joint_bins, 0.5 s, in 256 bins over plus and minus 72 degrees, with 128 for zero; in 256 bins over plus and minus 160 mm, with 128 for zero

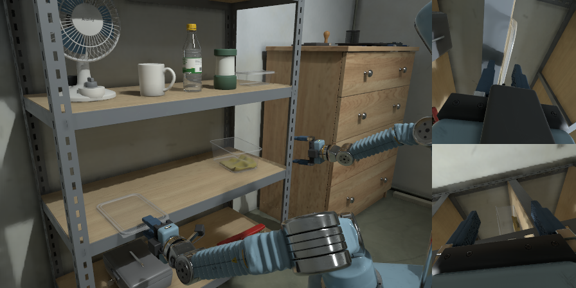R joints -27 51 3 85 -45 -28 -72, 661 222 510, 58 80 -12, -7 -10 -99, 94. L joints -6 -55 -91 122 -84 -35 99, 81 723 452, 71 71 0, 0 0 100, 34. Torso joints 24. Camera -692 465 942, 95 8 -29, 8 -100 0

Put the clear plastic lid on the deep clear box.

128 128 128 128 128 128 128 255 128 128 128 127 128 128 128 7 128
